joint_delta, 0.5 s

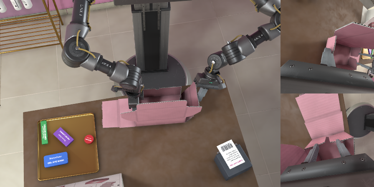R joints 78 14 -110 88 -67 -11 76, 490 -116 888, 1 0 -100, -100 2 -1, 57. L joints 70 46 -104 115 -33 -35 -36, 501 184 935, 43 -36 -83, 1 -92 40, 0. Torso joints 867. Base. Camera 1203 -70 2391, -46 -1 -89, 5 100 -4

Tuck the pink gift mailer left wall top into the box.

R492498496483508505485501 L553297467453281419738543 T499 B500500500
